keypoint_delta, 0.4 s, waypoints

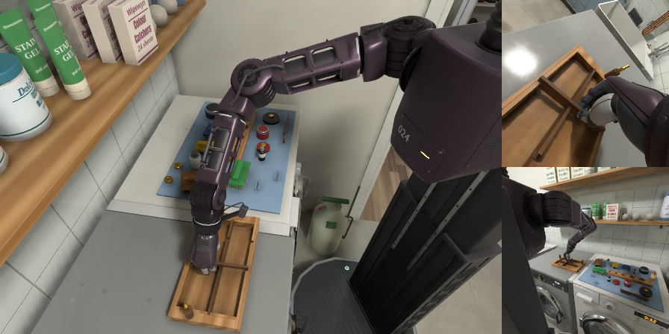R -98 708 355, 0 98 18, -16 18 -97, 1, tips 11 32 104, 19 45 105, 5 45 105, -9 36 47, -18 35 43. Base. Camera 1603, 0 72 69, 100 1 0

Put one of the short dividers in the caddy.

R501501502497504487498501495t501518492i499491496m499490495r500500500l500500500 B500500500
